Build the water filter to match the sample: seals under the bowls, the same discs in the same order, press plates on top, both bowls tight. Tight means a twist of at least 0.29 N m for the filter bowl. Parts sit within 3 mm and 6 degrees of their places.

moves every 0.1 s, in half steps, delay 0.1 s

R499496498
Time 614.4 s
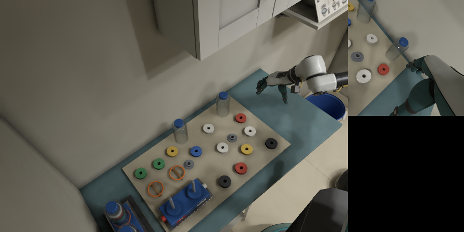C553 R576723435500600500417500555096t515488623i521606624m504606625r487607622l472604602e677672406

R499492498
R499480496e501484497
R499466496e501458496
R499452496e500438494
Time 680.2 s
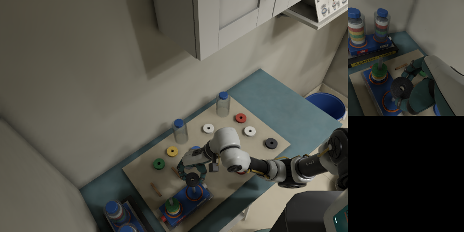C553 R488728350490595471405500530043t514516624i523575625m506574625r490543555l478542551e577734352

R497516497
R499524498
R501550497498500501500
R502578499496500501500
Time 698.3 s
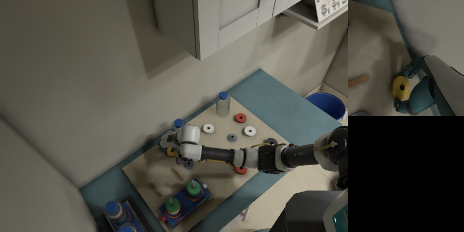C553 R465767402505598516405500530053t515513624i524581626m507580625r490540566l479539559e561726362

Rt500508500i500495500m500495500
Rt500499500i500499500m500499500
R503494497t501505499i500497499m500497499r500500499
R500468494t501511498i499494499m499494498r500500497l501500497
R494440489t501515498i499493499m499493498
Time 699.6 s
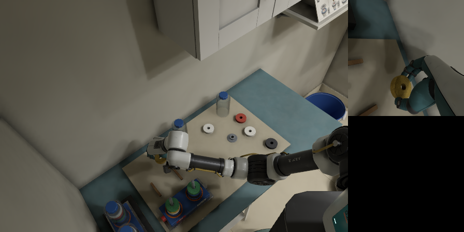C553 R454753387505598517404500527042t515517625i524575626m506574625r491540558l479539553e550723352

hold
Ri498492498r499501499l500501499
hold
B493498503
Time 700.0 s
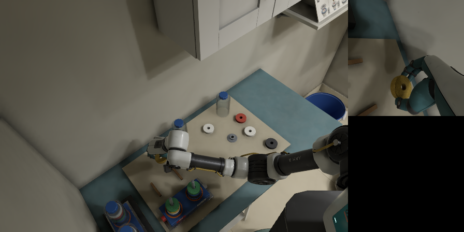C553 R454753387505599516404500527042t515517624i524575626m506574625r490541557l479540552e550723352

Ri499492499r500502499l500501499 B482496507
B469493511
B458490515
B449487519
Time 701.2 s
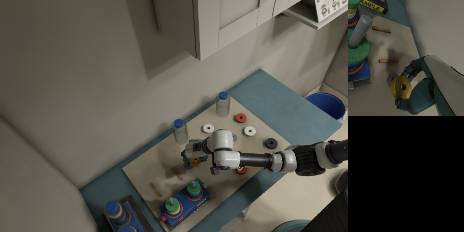C553 R493753381502599517401499514043t515517624i524575626m506574625r490543556l478542551e592723358

hold
hold
hold
hold
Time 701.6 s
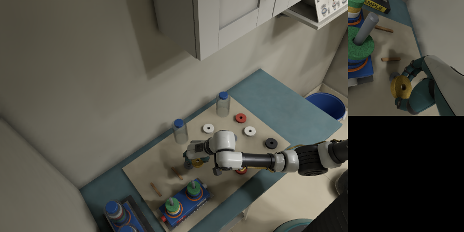C553 R493753380502599517401500514043t515517624i524575626m506574625r490543556l478542551e593723358

hold
hold
hold
hold
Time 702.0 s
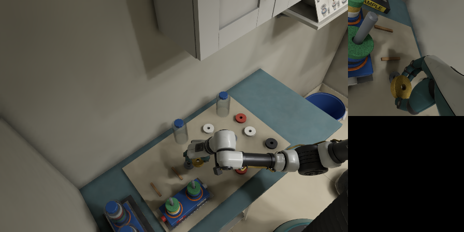C553 R494753381502599517401500514043t515517624i524575626m506574625r490543556l478542551e593723358

R477474489
R455450477500498500500
R439438457500496500500
R435442437500494500500
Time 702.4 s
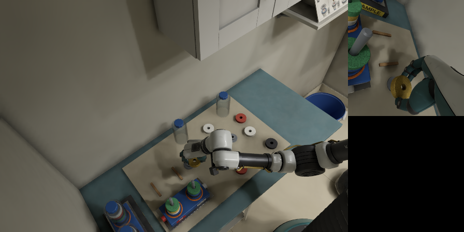C553 R489749378502599517401500513043t515517624i524575626m506574625r490543556l478542551e588720356

R437444424500494500500
R443444416503494501500
R450446411503494501500
R455448407
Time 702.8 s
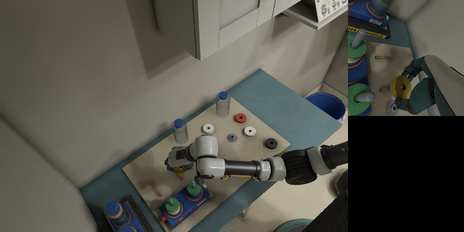C553 R475738364502599517400500509043t515517624i524575626m506574625r490543556l478542551e575709344

R462450403500496500500
R472456402500494500500
R489474409
R505494425501496502500
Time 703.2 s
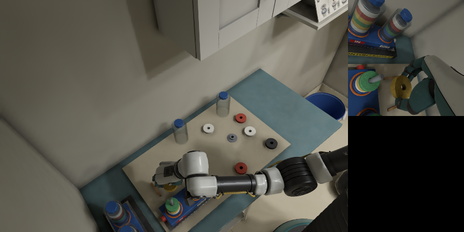C553 R467728344502598517400501505043t515517624i524575626m506574625r490543556l478542551e568697332

R508502455
hold
hold
hold
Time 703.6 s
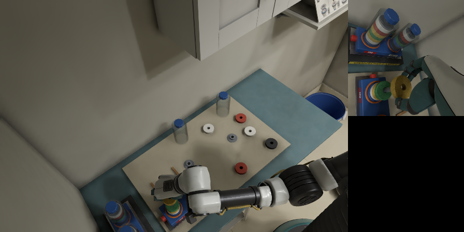C553 R467728333500598518400500504042t515517624i524575626m506574625r490543556l478542551e569697326

hold
hold
R505494496
R506494498
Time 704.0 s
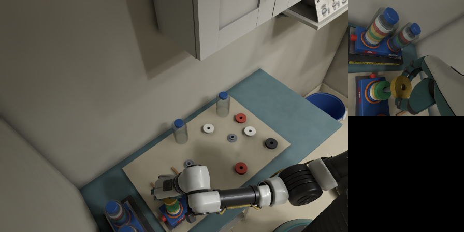C553 R467728334501598518400500504042t515517624i524575626m506574625r490543556l478542551e569697326

hold
hold
hold
R499504498
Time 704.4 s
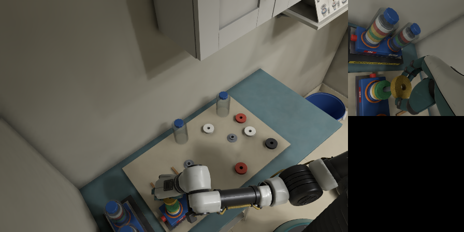C553 R468728334501598518400500504042t515517624i524575626m506574625r490543556l478542551e569697326

R499510498
R502516499
R502522499
R502540499
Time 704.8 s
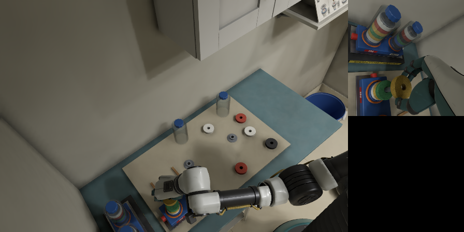C553 R467731334501598518400500504042t515517624i524575626m506574625r490543556l478542551e569697327

R501556497
R503556497
R503542497
R503520497
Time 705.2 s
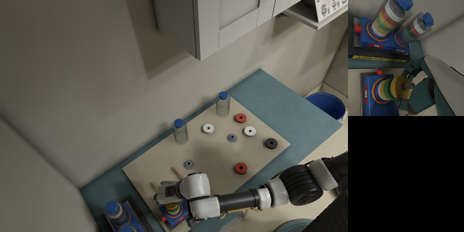C553 R467742334501598518400500504043t514517624i524575626m506574625r490543556l478542551e570699327

hold
hold
R502496499
hold
hold
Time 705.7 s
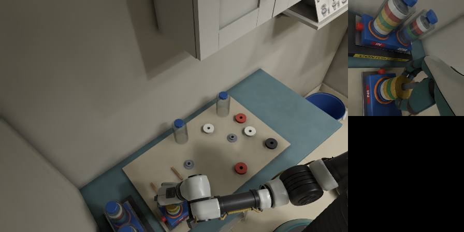C553 R467745334501598518400500504043t514517624i524575626m506574625r490543556l478542551e571700327

hold
Rt501511498i499494499m501495498
Rt500504500i500498500m500498500
Rt500499500i500501500m500501500
R503488497t500497500i500503500m499503500
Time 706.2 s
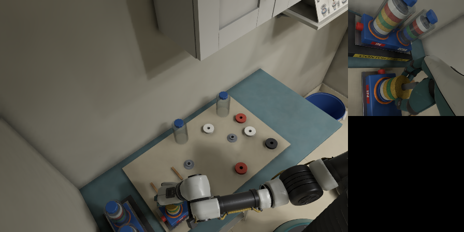C553 R467744334501598518400500504043t514516624i524575626m506574625r490543556l478542551e571700327

R503460497500502500500t500496500i500505500m500505500
R504428501498506501500t500487500i500514500m500514500r500500503l500498504
R515410514498516501500t501491500i500511500r500499504l500499503
R527414531496526499500m500508500r500498507l501498506
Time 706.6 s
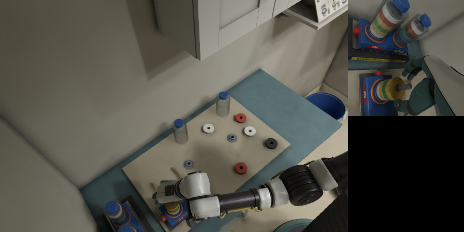C553 R467737334501599517400500506056t514510624i524582626m506581626r490543556l478541551e570699327

R545444555496532499500r500499504
R561478577496534499500t500501500r500501503l500500503
R568504585496536499500r500500502l500500502
R566512586494538502500l500500502
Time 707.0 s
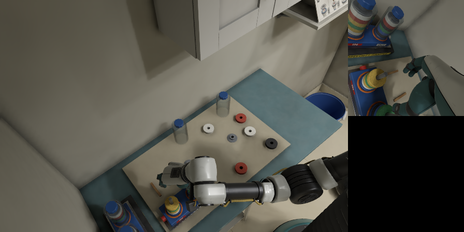C553 R476725345503599513404500527069t515505624i524589626m506588626r490541563l479539557e573704330

R564518580494538502500
R564522578496538501500r500500502
R560522573496536501500r500500502
R559522571496536501500r500499501
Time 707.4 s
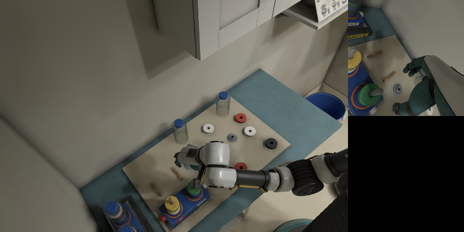C553 R489729363504600508414500552068t515506624i524589626m506588626r490541565l478539559e580714339

R557522572497538503500r500499501
R557524570497538503500
R557524570497538503500
R557524570497538503500
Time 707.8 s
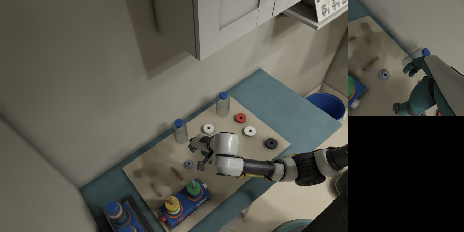C553 R500735378504600504431500573068t515506624i524589626m506588626r490540566l478539559e588720350

R556522568497536505500
R556524568497536505500
R559524569499538504500
R558524567499538504500
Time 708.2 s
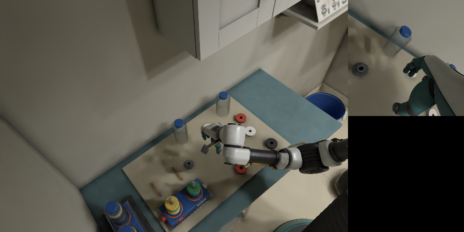C553 R511741393501600500454500589068t515506624i524589626m506588626r490540566l478539559e596724362

R559526569499538504500
R557526570499536504500
R560526573499536504500
R562528574499536504500
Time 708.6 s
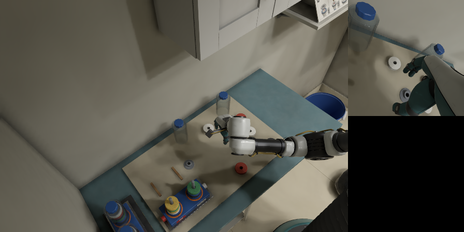C553 R523747408497600500480500598068t515506624i524589626m506588626r490540566l478539559e606725374

R563528576500538506500
R564530578500538506500
R564530578501536504500
R564530578501532504500
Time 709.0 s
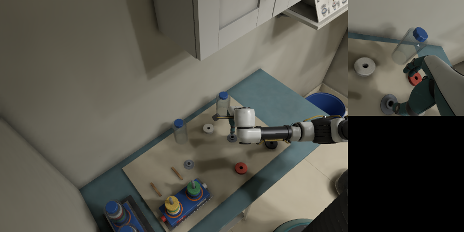C553 R536754425493600500507500600068t515506624i524589626m506588626r490540566l478539559e617722389

R559528571501528504500
R552522561501524504500
R531512536501514502500
R510502511
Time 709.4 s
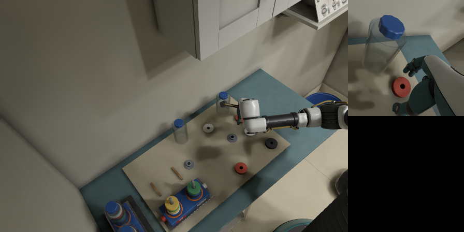C553 R548761441490599502528500596068t515506624i524589626m506588626r490540566l478539559e626715400

hold
hold
hold
R501496497
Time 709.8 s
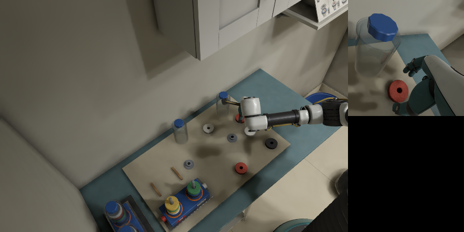C553 R549761442490599503529500596068t515506624i524589626m506588626r490540566l478539559e626714401

R503506497t500512500i500490500m500488500
R504522494i500489500
R504532494t500511500i500490500m500488500
R503528495t500508500i500494500
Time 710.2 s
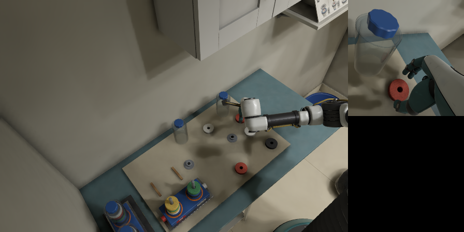C553 R549764442490599503529500596052t515514624i524581626m506580626r490540566l478539559e627715400

R501516497t500502500i500494500m500495500
R501508497i500498499m500498499
Rt500508499i499496499m500496499r500500498l501500499
Rt500511498i499496499m500496498r500500497l501500497
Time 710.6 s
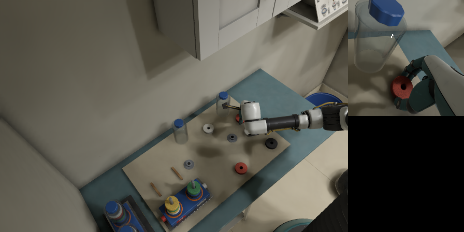C553 R549768442490599503529500596045t515516625i524576626m506575626r490540566l478539559e627717398

R498482492t500512498i499494500m500494499
R491452484500496500500t500513498i499493500m500493499r500500497
R474434464500490500500t501514498i499492499m500492498r500500497l500500498
R454438437500484500500t501515498l500500498
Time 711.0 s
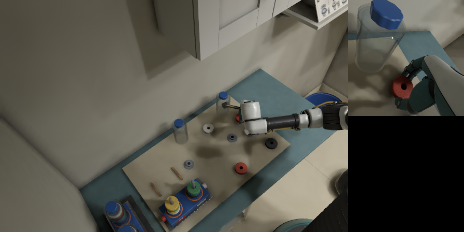C553 R548764441490599503528500596044t515517624i524576626m506575626r490540563l479539556e627716399

R440450419500478500500r500500497l500501498
R433456412502476499500
R434460414502476499500r500500497l500501498
R434460414500474500500
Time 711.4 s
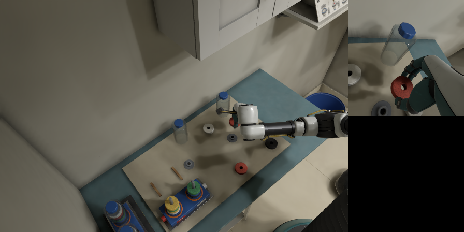C553 R537753426490599502514500599043t515517624i524576626m506574625r491540560l479540554e618721390

R434462414498472501500
R436462414500472500500r499501499l500501498
R436462414500472500500
R436462414501470502500
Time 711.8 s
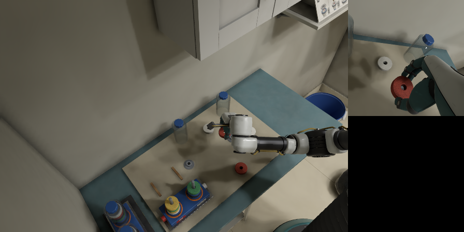C553 R524745407490600500495500600043t515517624i524576626m506574625r490540558l478541552e605725373

R436462414501470502500r500501499
R436464414500470500500
R436462414500470500500
R436464414498470501500r500502499
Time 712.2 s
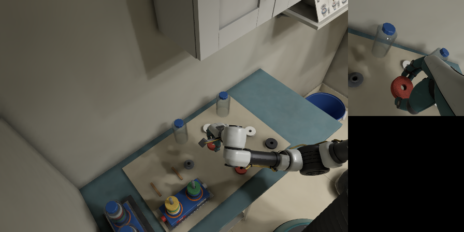C553 R510738389490600498473500596043t515517624i524576626m506574625r490541557l478542551e594724357

R435464412499470503500
R435464412501470502500
R435464412500472500500
R435466412500472500500
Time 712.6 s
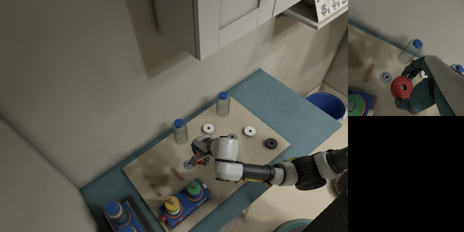C553 R496731371491599495453500588043t515517624i524576626m506574625r490543556l478542551e584718343

R435466412501474502500
R438468413499474503500
R435472412499474503500
R435478410500476500500
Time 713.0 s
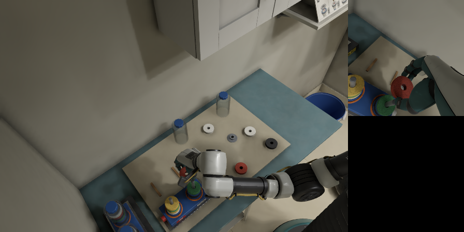C553 R482725352492600494436500577043t515517624i524576626m506574625r490543556l478542551e576708332

R442496420500478500500
R457524438499482503500
R475536464499488503500
R492520484
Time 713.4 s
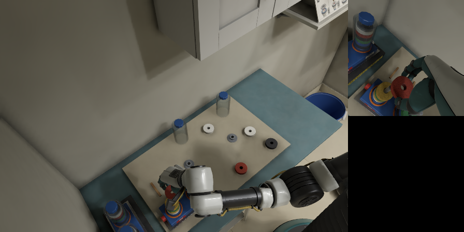C553 R470725336494600493425500566043t515517624i524576626m506574625r490543556l478542551e570697325

R501502496
hold
hold
R499504498
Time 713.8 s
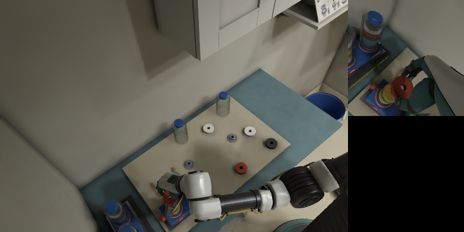C553 R468728334493599492423500564043t515517624i524576626m506574625r490543556l478542551e570697325

R496510499
R498514501
R502520499
R504526499
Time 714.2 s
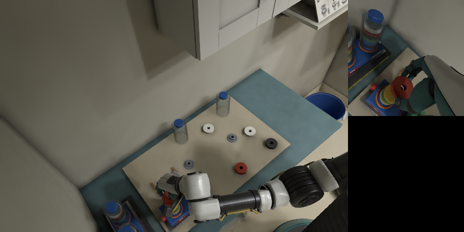C553 R467730334493599492423500564043t515517624i524576626m506574625r490543556l478542551e569696325

R503530497
R501536497
R501534497
R502520499
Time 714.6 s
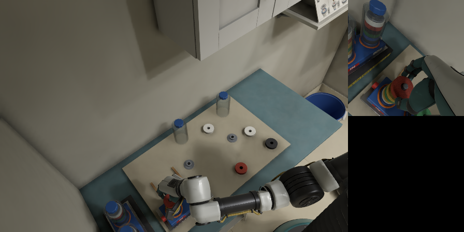C553 R467737334493599492423500564043t515517624i524576625m506574625r490543556l478542551e570698325

hold
hold
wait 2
Rt502512498i499495499m500495499
Rt500504500i500498500m500498500
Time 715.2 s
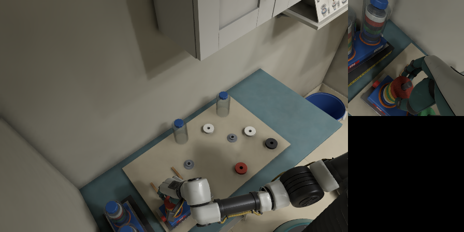C553 R467740334493599492423500564043t515517625i524576625m506574625r490543556l478542551e570698326

Rt500499500i500501500m500501500
R504490499t500497500i500503500m500503500
R511462503500502500500t500495500i500505500m500505500
R524438509500506500500t500484500i500516500m500518500r500498504l500498504
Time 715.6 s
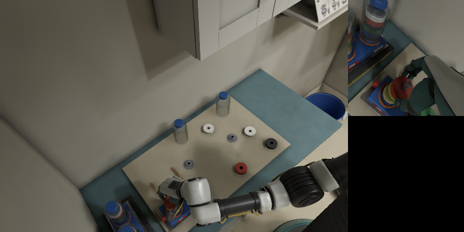C553 R467740334493599492423500564047t515514625i524577626m506576625r490543556l478542551e570698326

R553450527500512500500i500515500r500499504l500499503
R583480547500516500500t500491499r500498507l501498506
R597504557501518497500
R600514560501520497500m501500500r500500504l500500503
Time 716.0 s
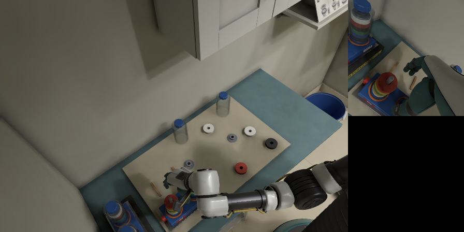C553 R477732340492599492428500570078t515500625i524593626m506593626r490541560l478540554e576707326

R599522558501520497500r500500502l500500502
R599524558500522500500r500500502l500500502
R597524559500522500500
R600526560501524497500
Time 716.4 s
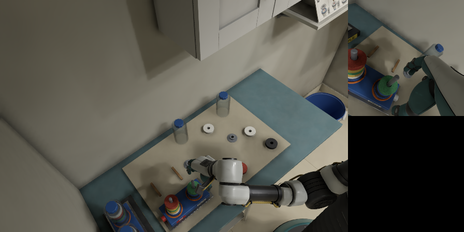C553 R497736353491599493439500580078t515500624i524594626m507593626r490541565l479539558e590721331

R599528558501524497500r500500501
R597528557499524498500
R597528559499524498500
R597528559502524499500
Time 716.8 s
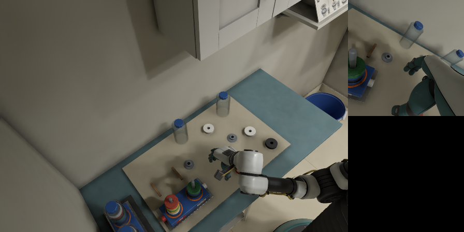C553 R517742366490599495454500589078t515500624i524594626m507593626r490541566l479539559e604731339

R597526557502524499500
R598528556499524498500
R597526557499524498500
R597528557501524497500
